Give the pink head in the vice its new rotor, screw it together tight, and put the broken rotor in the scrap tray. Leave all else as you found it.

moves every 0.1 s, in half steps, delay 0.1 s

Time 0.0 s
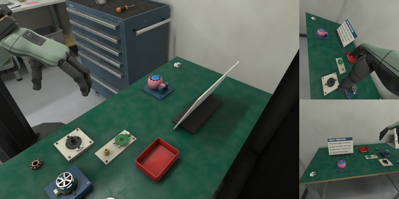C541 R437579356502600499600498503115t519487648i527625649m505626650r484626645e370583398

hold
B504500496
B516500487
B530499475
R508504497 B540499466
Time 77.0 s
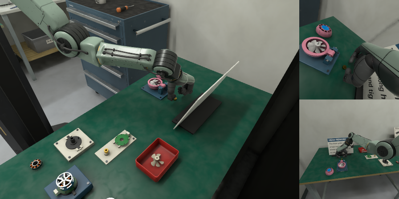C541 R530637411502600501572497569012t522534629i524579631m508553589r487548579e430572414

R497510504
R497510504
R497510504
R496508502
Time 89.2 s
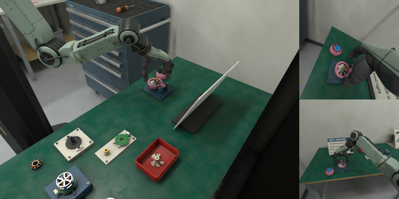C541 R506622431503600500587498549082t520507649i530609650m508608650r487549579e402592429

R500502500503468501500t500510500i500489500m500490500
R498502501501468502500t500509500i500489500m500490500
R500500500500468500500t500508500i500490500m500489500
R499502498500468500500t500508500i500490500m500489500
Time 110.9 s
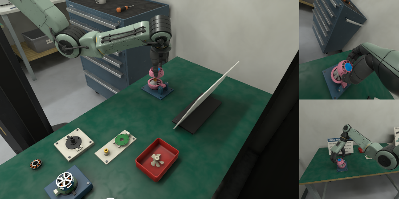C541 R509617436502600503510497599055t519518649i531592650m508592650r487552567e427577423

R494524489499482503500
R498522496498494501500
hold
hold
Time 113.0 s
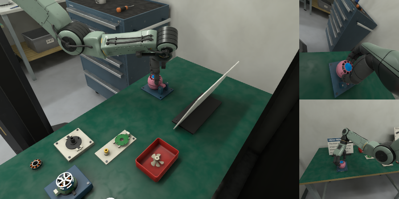C541 R508624434500600502493498600054t519518649i531592650m508592650r487552567e430574422

R497500499500538500500t502520497m499490497
R499500498500560500500t502521497i499489499
R499500498500576500500t503521497m500490498
R497502499500582500500
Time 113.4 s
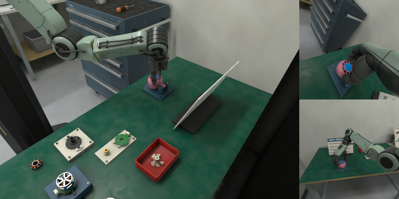C541 R508625433500600502520498598054t519518649i530592650m507591649r487552567e423580423

R498502501499582498500
R498502501499580498500
R498502501499576498500
R498502501500574500500
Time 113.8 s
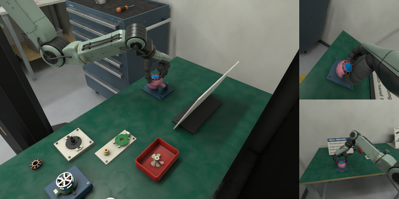C541 R506625432502600501578498562054t519519649i530592650m508591650r487552567e407590427

R498502501500572500500
R498502501497568499500
R498502501497566499500
R498502501500566500500
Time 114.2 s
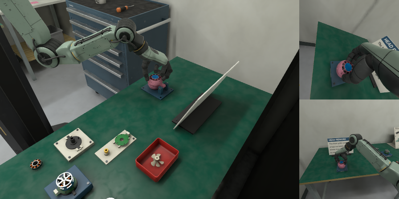C541 R505625432502600500599498513054t519519649i531592650m508591650r487552567e396594432

R499502503500564500500
R499502503498564501500
R499502503498566501500
R501502502498570501500
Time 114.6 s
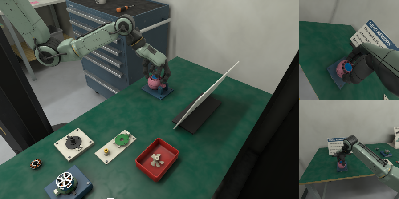C541 R504625433502600499593498463053t519519649i531592650m508591650r487552567e394595437

R501502502498570501500
R501502502498574501500
R501504502498576501500
R501504502499580503500
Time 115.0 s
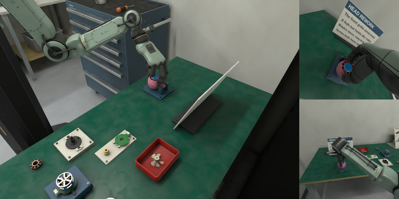C541 R503625434501600498559498419053t519519649i531592650m508591650r487552567e401593442

R501502502499584503500
R501502502498572501500
R501502502498538501500
hold
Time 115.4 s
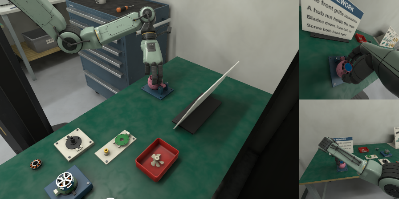C541 R503625435500600497508498400053t519519649i531592650m508591650r487552567e415586447

hold
R503502501t502517497i499491498m500492498
Rt500507499i500496499m500497499
Rt499500500i500501500m500501500
R501500502500498500500t500499500
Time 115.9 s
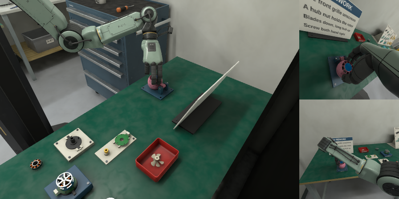C541 R503625435499600497507497400055t519518649i531592650m508591650r487552567e416585447

Ri500501500m500501500
R502502499500492500500t500499500
R502502499500462500500t500498500i500502500m500502500
R500500500500432500500t500494500i500507500m500506500r500499502
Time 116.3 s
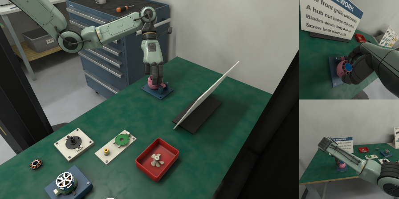C541 R504625435499600497514498401058t519516649i531594650m507593650r487552567e416585447

R498500501500422500500t501494500m501509500r500497507
R500500500502422499500t501497500m501506500r500497508
R499500498502424499500i500501500m500502500r500498508
R499500498502428499500t500501500m500499500r500499506
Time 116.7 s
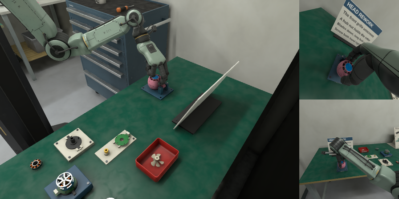C541 R504625434500600498567498426071t520511649i531601650m508601650r487549574e403592443

R500500500501432497500
R500500500501432497500
R499500498502434499500r500500501
R499500498502434499500
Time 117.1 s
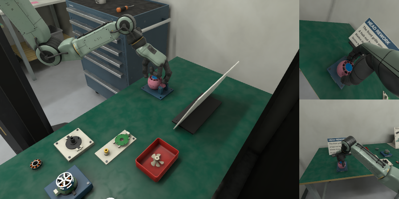C541 R504625433501600498596498471069t520512649i531601650m508600650r487548579e395595438

R500500500502434499500
R500500500502436499500
R499500498503436501500
R499502498503434501500
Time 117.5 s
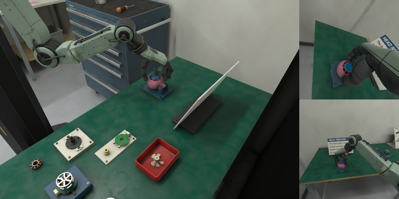C541 R505625433502600499598498521069t520512649i531601650m508600650r487548580e395595433

R502500499502430499500
R500500500501426502500
R499500498501424502500
R501500497503444501500
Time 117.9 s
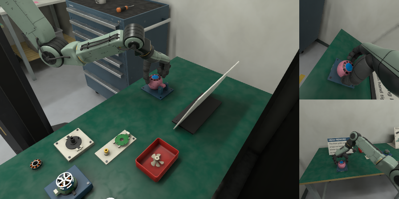C541 R506625432502600500572498569069t520512649i531601650m508600650r487548580e404591428

R502498499503476501500
hold
hold
hold
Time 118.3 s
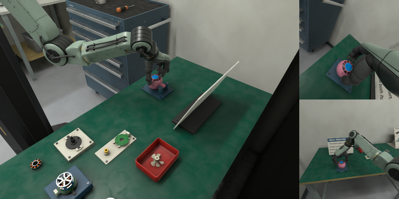C541 R507625432502600502559498581069t520512649i531601650m508600650r487548580e411588425

Rt500504500i500497500m500496500
R500502500t500505500i500496500m500495500
Rt500505500i500496500m500495500
Rt500504500i500495500m500495500
